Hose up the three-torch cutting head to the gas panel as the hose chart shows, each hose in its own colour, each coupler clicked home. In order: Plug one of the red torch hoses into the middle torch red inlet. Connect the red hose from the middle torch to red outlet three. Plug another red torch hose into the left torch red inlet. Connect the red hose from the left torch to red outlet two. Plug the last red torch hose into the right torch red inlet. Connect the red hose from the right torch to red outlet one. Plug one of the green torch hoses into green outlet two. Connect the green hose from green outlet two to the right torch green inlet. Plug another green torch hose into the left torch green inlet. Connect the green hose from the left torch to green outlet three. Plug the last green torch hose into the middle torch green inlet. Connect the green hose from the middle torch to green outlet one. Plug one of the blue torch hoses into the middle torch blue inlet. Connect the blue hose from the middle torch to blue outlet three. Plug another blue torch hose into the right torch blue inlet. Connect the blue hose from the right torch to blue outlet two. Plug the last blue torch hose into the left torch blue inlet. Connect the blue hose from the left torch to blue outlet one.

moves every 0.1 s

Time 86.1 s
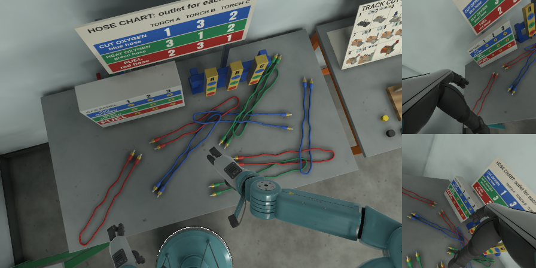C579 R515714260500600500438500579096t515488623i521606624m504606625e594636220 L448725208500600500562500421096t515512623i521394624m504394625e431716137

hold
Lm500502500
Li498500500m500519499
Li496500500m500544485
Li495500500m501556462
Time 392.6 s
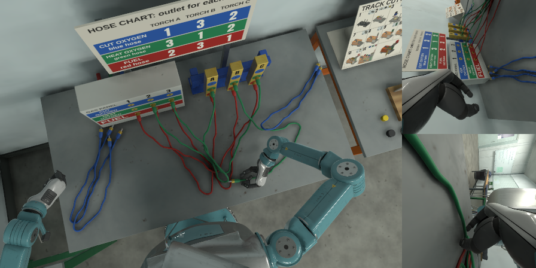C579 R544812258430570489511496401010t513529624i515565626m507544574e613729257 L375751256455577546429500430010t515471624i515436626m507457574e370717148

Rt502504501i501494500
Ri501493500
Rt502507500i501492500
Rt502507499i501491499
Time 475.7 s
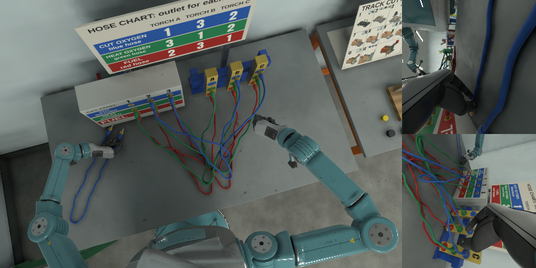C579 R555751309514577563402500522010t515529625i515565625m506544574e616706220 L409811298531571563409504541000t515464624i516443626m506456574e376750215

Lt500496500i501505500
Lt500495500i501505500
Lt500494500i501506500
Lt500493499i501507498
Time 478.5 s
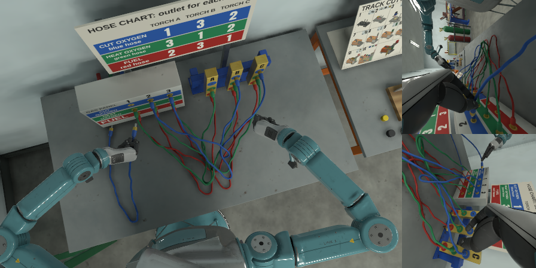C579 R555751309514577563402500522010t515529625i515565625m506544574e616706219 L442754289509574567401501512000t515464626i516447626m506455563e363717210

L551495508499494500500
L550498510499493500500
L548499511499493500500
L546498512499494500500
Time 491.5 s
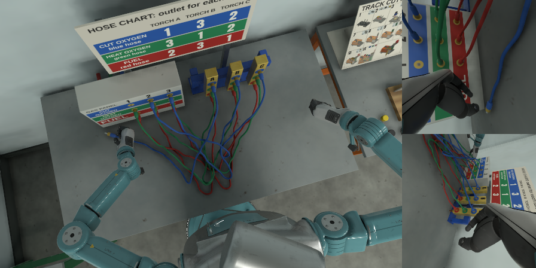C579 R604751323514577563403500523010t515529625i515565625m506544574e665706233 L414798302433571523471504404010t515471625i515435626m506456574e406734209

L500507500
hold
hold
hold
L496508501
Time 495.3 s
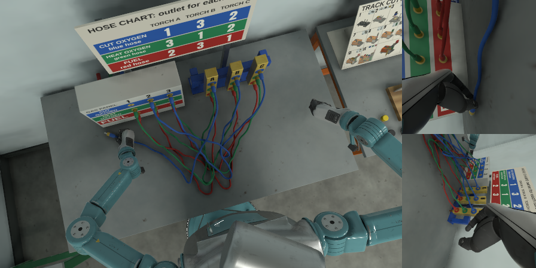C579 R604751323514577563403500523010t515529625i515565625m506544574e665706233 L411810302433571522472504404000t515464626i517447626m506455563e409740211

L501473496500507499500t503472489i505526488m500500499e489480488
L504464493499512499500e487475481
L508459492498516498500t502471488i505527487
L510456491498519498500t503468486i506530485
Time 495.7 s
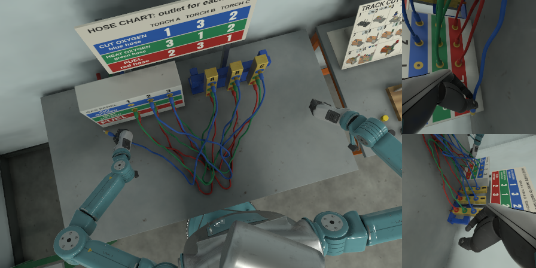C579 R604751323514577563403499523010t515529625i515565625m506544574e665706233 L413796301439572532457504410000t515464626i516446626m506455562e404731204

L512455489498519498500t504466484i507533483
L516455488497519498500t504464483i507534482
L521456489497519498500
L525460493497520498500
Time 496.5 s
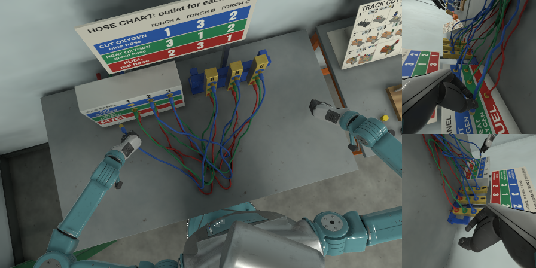C579 R604751323514577563403500523010t515529625i515565625m506544574e665706233 L434765296466578554416501446000t516463626i516446626m506455562e401713194

L524487514497519499500
L513497522498516499500
L503504524499511500500
L498506519499506500500
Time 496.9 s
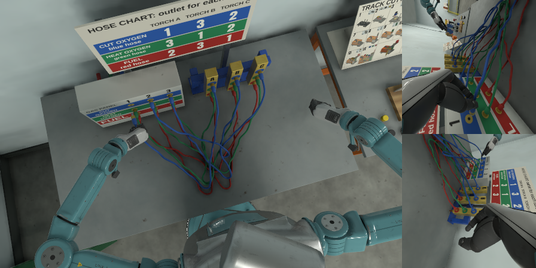C579 R604751323514577563403500523010t515529625i515565625m506544574e665706233 L441762303479579557406500466000t516463626i516446626m506455562e403711204

L497504512
L498502506
hold
hold
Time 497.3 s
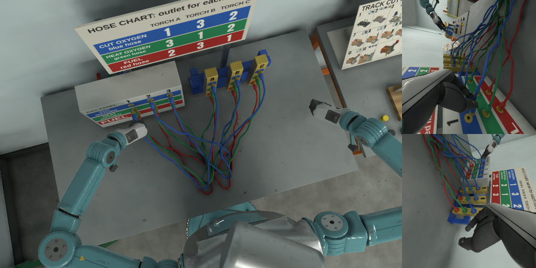C579 R604751323514577563403500523010t515529625i515565625m506544574e665706233 L440763307481580557405500468000t516463626i516446626m506455562e404712207

hold
hold
hold
L500496502
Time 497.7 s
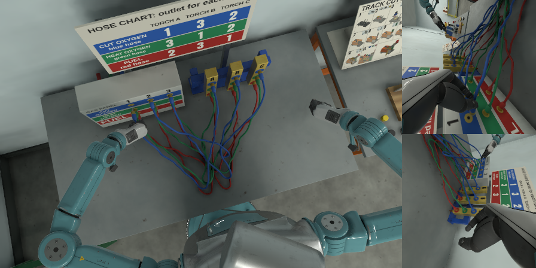C579 R604751323514577563403500523010t515529625i515565625m506544574e665706233 L440763307481580557405500468000t516463626i516446626m506455562e404712207

L500493503
L499494504
L498497505
L498500506
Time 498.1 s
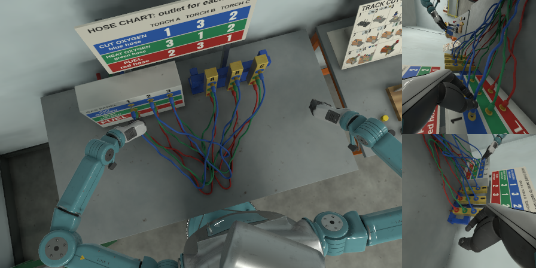C579 R604751323514577563403500523010t515529625i515565625m506544574e665706233 L439761309481580557405500468000t516463626i516446626m506455562e404711208

L499502506
L499501506
L499500506
hold
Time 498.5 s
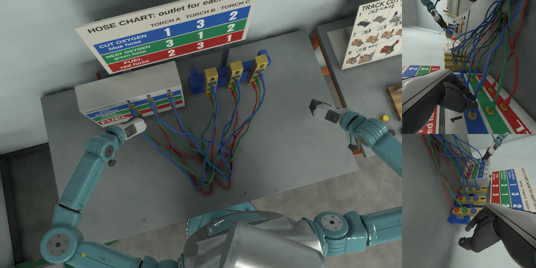C579 R604751323514577563403499523010t515529625i515565625m506544574e665706233 L439761311481580557405500468000t516463626i516446626m506455562e405711210

hold
hold
L498504501506502502500
L496507500511504503500
L495509499514505504500
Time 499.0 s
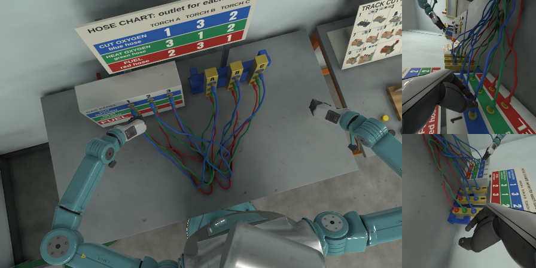C579 R604751323514577563403499523010t515529625i515565625m506544574e665706233 L439763311481575563404500471000t516463626i516446626m506455562e404713208

L495509500513504504500e496511489
L496506505509503502500e499505497
L497503509e501505504
L497500512e502504507
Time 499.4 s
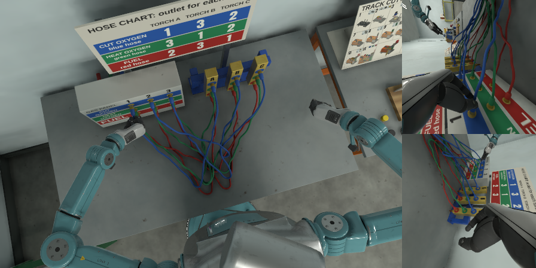C579 R604751323514577563403499523010t515529625i515565625m506544574e665706233 L437765312482566573403501475000t516463626i516446626m506455562e403717206

L495499514e503503510
L494499514
L496499509
L499499500
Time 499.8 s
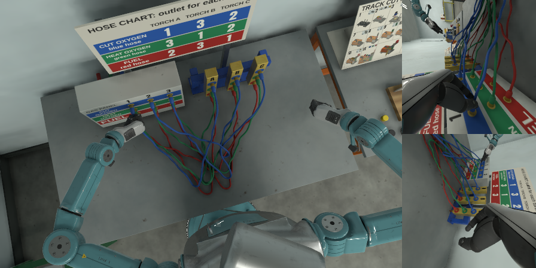C579 R605751322514577563403499523010t515529625i515565625m506544574e665707233 L437765313482567572403501475000t516463626i516446626m506455562e404717208

L501499494
L501500495
hold
L501500498
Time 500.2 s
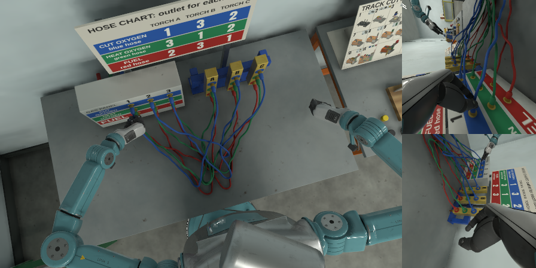C579 R604751323514577563403500523010t515529625i515565625m506544574e665707233 L437765312481566573403501475000t516463626i516446626m506455562e403717206

hold
hold
L500500500t503468485i506531484m500500501
L499500501t501483493i503515494m500501505
Lt500501498i500495500m500502510
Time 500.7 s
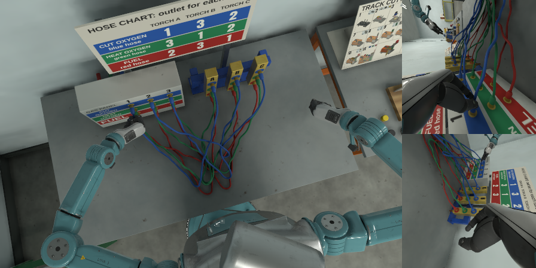C579 R604751323514577563403499523010t515529625i515565625m506544574e665707233 L437765312481566573403501475000t516463625i517446626m506456565e403717206

Lt499507499i498490499m500500508
Lt499508499i498489498m500500506
Lt499508500i498491499m500500503
Lt500503500i500496500m500500502
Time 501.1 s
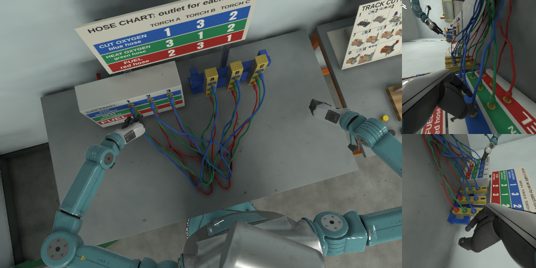C579 R604751323514577563403499523010t515529625i515565625m506544574e665707233 L437765312481566573403501475011t515471624i515435625m506456573e403717206

Li500500501m500500502
hold
L501498498500500499500
L502494495499500497500
L501487487498499495500
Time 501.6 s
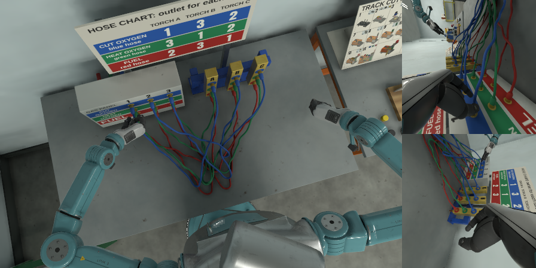C579 R604751323514577563403500523010t515529625i515565625m506544574e665707233 L437764312482566573403502475010t515471624i515436626m506456574e403717205

L499478476497497492500
L492471466496496492500t500505500i500495500
L483468459495496494500t500510500i500490500
L477467456495495497500
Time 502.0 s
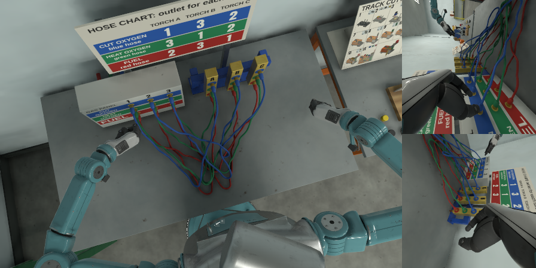C579 R604751323514577563403499522010t515529625i515565625m506544574e665707233 L436755300486571569405510470013t515473624i515434626m506456574e401715191

L474468456495494500500
L475472460495494503500
L479479468494494505500
L485485477495494505500
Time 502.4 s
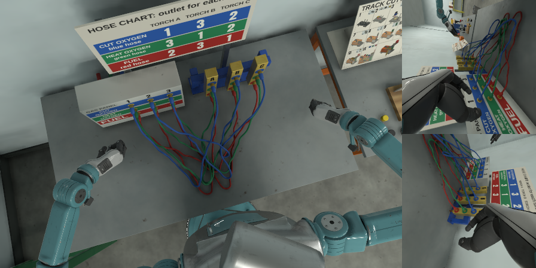C579 R604751323514577563403499522010t515529625i515565625m506544574e665707233 L424741281478576562408505461025t515481624i515426626m506456574e401715175

L490491486496496504500
L494495492498498502500
L497498497499499501500
hold
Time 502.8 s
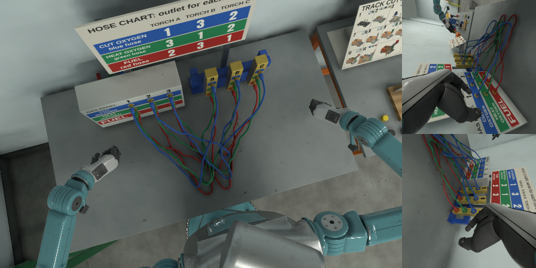C579 R604751323514577563403499523010t515529625i515565625m506544574e665707233 L421739277473577558410501457025t515481624i515426626m506456574e401716172

hold
hold
hold
hold
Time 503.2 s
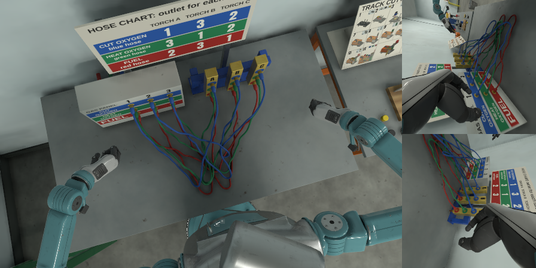C579 R604751323514577563403500523010t515529625i515565625m506544574e665707233 L421739277473577558410500457025t515481624i515426626m506456574e401716173

hold
hold
hold
hold
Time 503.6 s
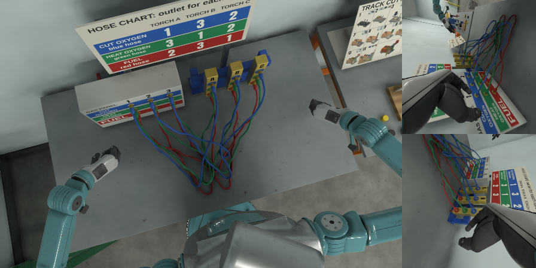C579 R604751323514577563403500523010t515529625i515565625m506544574e665707233 L421739277473577558410500457025t515481624i515426626m506456574e401716173

done
